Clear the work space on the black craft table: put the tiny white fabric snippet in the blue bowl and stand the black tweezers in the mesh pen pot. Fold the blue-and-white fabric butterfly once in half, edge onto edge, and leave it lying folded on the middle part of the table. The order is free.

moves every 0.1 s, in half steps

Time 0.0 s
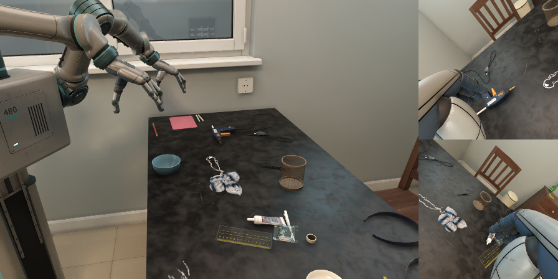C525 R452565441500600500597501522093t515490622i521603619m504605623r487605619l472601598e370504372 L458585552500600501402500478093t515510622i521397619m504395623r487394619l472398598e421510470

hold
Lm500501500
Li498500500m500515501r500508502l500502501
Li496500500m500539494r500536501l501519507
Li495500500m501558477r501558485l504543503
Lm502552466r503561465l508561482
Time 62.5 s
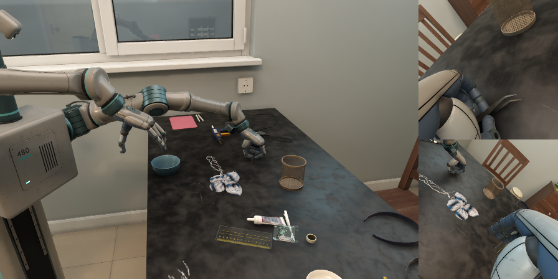C525 R452595441500600500597500522093t515490622i521603619m504605623r487605619l472601598e370534372 L544651525497600492405499531000t517462603i519444603m507467579r492471571l484470562e452579501

L500484500m500501496r500501496
L499476497t501495497m500501496r500501496l500499498
L501470498m500501496r500501496
L503464497
L501464496m500500497r500500497l500500499
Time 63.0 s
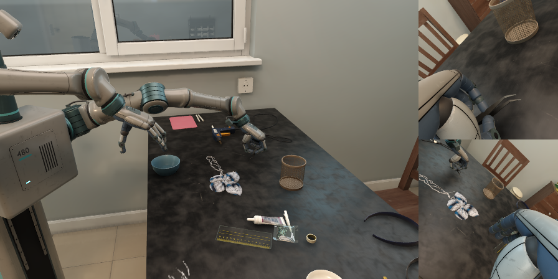C525 R453595441500600500597501522093t515490622i521603619m504605623r487605619l472601598e370534372 L544644525497600492405499531000t518462603i519444603m507468573r492473567l483469558e451576500

L501478498
hold
L500500500
hold
L501498498
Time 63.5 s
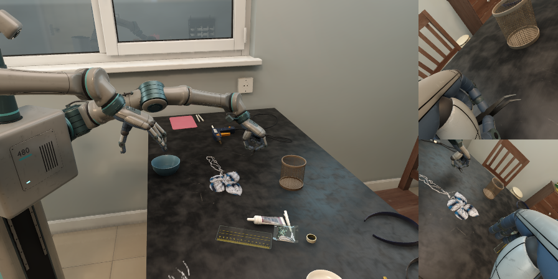C525 R453595441500600500597501522093t515490622i521603619m504605623r487605619l472601598e370534372 L544641525497600492405499531000t518462603i519444603m507468571r492472565l483469557e451575499

L503490492506506494500
L505478485511510487500
L507466475515514482500
L508458471519516477500
L509456469521518476500
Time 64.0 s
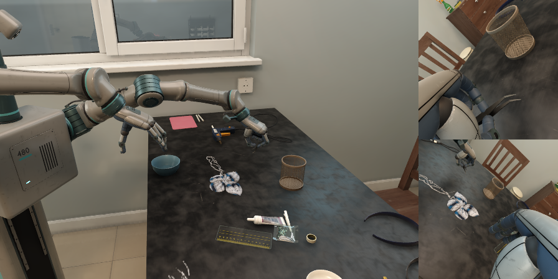C525 R453595441500600500597501522093t515490622i521603619m504605623r487605619l472601598e370534372 L546634520510599503409508541000t518462603i519444603m507468571r492472565l483469557e448567493

L509458469521518478500
L511458470521518476500
L510458472521518476500
L510458472519518475500
L511460470519518477500e479466494
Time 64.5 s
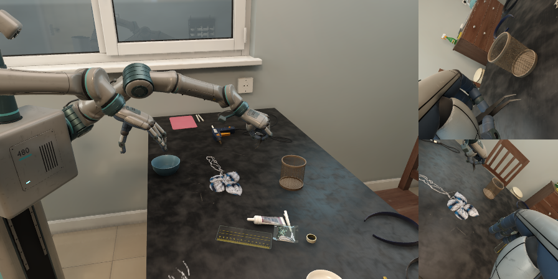C525 R452595441500600500597501522093t515490622i521603619m504605623r487605619l472601598e370534372 L550622513534592519421517558000t518462603i519444603m507468571r492472565l483469557e442557487

L511462470521518478500
L513464471519518475500
L513468469519518475500
L516472467521518476500
L517474466521518476500
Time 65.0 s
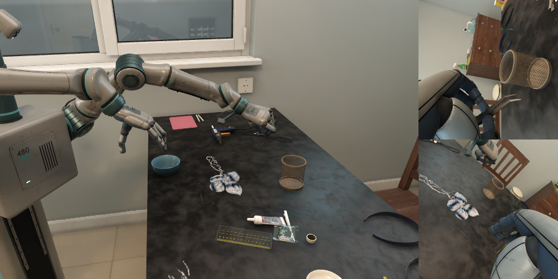C525 R452595441500600500597501522093t515490622i521603619m504605623r487605619l472601598e370533372 L555612505557577528436520575000t518462603i519444603m507468571r492472565l483469557e438550486

L518478466520518475500
L521480465520520475500
L524484464521520476500
L526490463521518476500
L527494459520518475500
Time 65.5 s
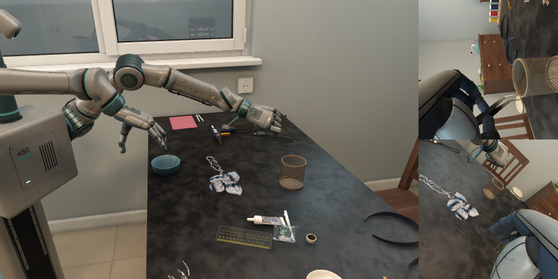C525 R452595441500600500597500522093t515490622i521603619m504605623r487605619l472601598e370533372 L562607495577556529455516588000t518462603i519444603m507468571r492472565l483469557e438551485

L527494459520518475500
L527498459520518475500
L529498459519518475500
L529498461521518476500
L525500466519516477500
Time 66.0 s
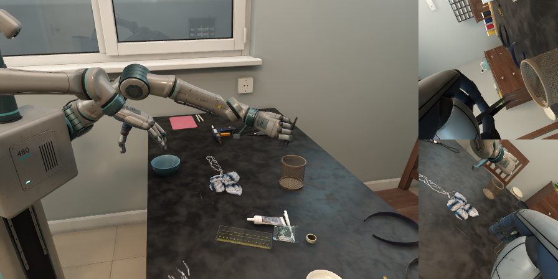C525 R453595441500600500597500522093t515490622i521603619m504605623r487605619l472601598e370533372 L570605483592532523474506596000t518462603i519444603m507468571r492472565l483469557e443559482

L521506471515514482500
L517518476508508488500
L516526480
L508520488
hold
